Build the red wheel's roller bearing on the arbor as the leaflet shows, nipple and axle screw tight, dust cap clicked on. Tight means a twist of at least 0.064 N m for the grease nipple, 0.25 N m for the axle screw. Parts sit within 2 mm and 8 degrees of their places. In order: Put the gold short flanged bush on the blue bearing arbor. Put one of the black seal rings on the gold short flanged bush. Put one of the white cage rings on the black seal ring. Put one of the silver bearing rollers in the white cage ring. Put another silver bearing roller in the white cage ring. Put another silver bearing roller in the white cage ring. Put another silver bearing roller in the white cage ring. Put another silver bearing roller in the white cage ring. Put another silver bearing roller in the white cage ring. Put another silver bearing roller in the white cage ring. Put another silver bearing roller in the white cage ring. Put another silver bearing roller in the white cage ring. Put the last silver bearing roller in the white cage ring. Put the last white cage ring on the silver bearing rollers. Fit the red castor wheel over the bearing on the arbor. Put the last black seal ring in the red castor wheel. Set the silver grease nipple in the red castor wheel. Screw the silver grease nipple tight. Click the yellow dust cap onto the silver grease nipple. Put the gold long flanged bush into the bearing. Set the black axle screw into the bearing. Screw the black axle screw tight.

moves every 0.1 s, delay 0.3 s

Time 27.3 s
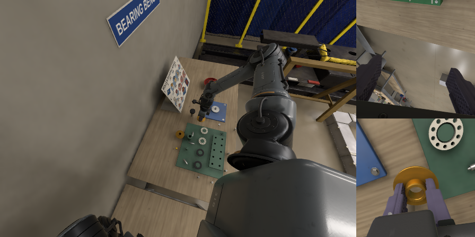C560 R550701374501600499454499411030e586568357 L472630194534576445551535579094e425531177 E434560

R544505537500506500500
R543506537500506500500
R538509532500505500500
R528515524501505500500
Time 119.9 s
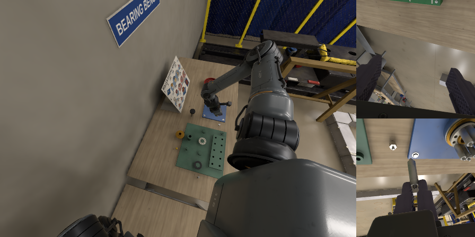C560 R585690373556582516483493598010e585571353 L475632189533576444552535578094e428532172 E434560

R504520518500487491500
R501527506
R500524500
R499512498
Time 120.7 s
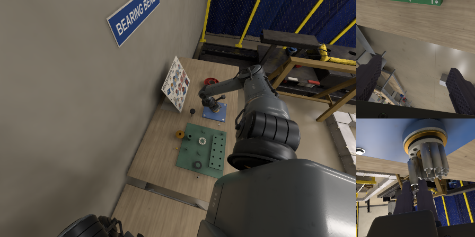C560 R585698396563571533454500589010e581590355 L472630194534576444551535579094e425531177 E434560

R502504503
R502505503
R500505501
R500505501
R500505500
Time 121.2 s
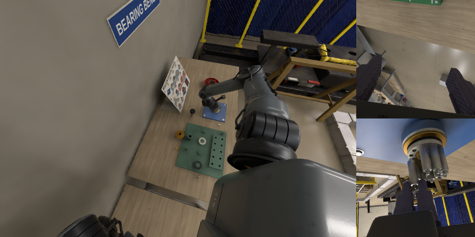C560 R589701391563571532455500589010e584592349 L475632189533576444552535578094e428532172 E434560

R500503500
hold
hold
hold
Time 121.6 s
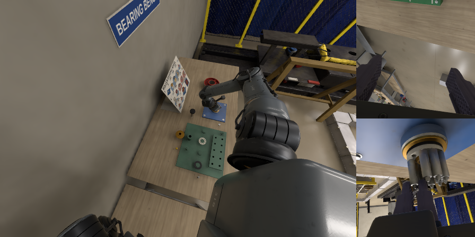C560 R585702397563571533454500589010e580592354 L472630194534576444551535579094e425531177 E434560

R500501500500500500515
hold
hold
hold
R500497500499500500500
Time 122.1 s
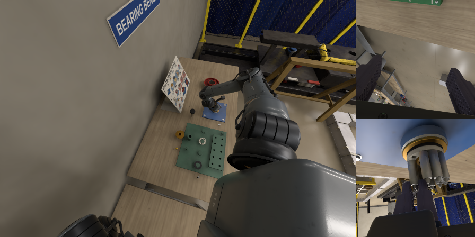C560 R589703391563571532455500589016e584594348 L475632189533576444552535578094e428532172 E434560

R499487497498500502500
R496477492495499505500
R489477475490498509500
R481483455486497513500
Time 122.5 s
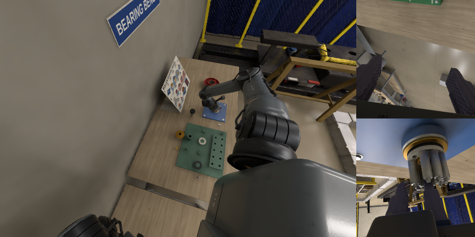C560 R585700396562572532454500589025e581589355 L472630194534576444551535579094e425531177 E434560

R478491443484497514500
R478496441484497513500
R477499440485497513500
R476501441486497513500
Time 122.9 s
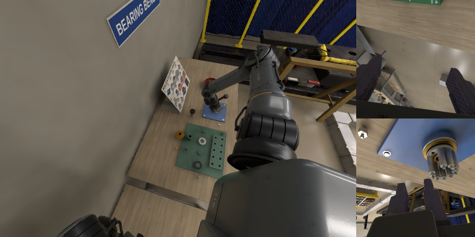C560 R581693370545587517449509586025e585569353 L475632189533576444552535578094e428532172 E434560

R476503441487497513500
R477504441487497513500
R477505441487497514500
R476505442488497514500
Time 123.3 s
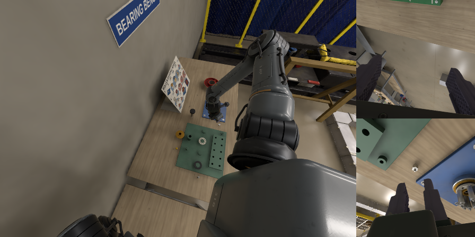C560 R572694348529596503443515581025e583560353 L475632189533576444552535578094e428532172 E434560

R476506441488497514500
R476506441489497514500
R476506442489497514500
R476507443489497514500
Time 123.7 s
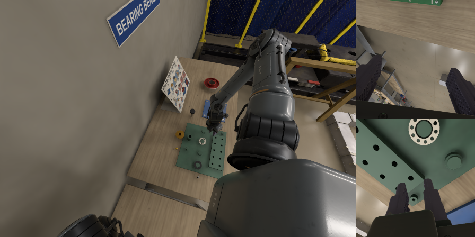C560 R561696322510599486436517575025e584561353 L475632189533576444552535578094e428532172 E434560

R477508443489497514500
R477509443490497514500
R477509444490497515500
R478510444489497515500
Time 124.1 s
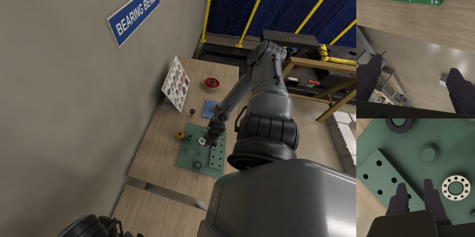C560 R550700294488594468429514569025e587572352 L475632189533576444552535578094e428532172 E434560

R478511444489497516500
R478511445490497517500
R482512455490498516500
R486512467491498515500
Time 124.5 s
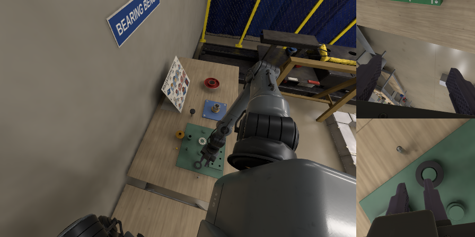C560 R541704272472584455424509564025e592590346 L475632189533576444552535578094e428532172 E434560

R493508482495499509500
R498503495498500503500
R500500501
hold
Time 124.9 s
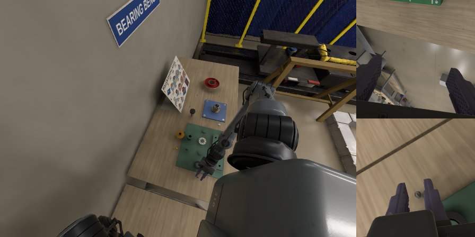C560 R531707262457571444421500561025e592603344 L472630194534576444551535578094e425531177 E434560

R500501500
R500506501
R499511502
R499511501
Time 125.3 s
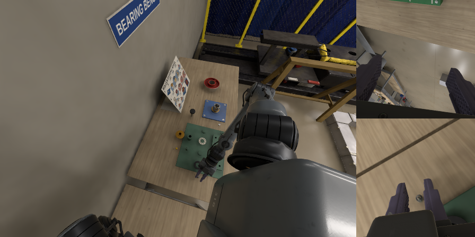C560 R535709257457571444421500561025e596604338 L475632189533576444552535578094e428532172 E434560

R500509500
hold
hold
hold
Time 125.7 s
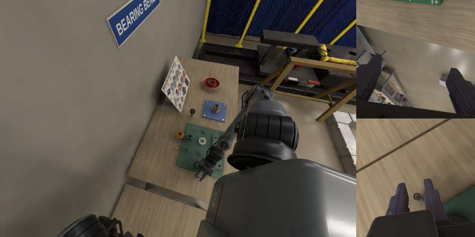C560 R534713257457571444421500561025e596607336 L475632189533576444552535578094e428532172 E434560

R500500500500499500475
hold
R500500501500500500500
R500500500
hold
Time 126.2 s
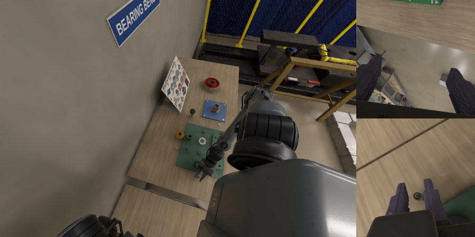C560 R534713257457571444420500561025e596607336 L475632189533576444552535578094e428532172 E434560

hold
R500495500500501500500
R500487501
R504480513502505498500
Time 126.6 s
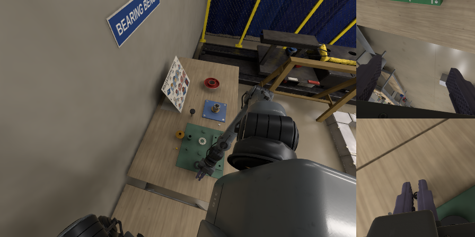C560 R534713257457571444421500561010e596607336 L475632189533576444552535578094e428532172 E434560

R511477532503512495500
R517478548503515495500
R519482555503515496500
R519485556503515497500
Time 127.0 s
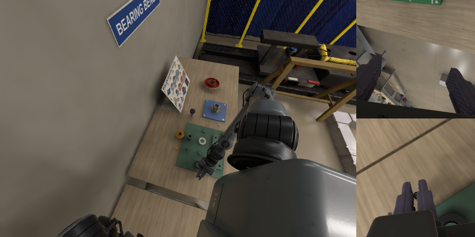C560 R533704269455574450427502568010e593596347 L472630194534576444551535579094e425531177 E434560

R520488557502515497500
R520490558502515498500
R520491558502515499500
R521491558502515499500
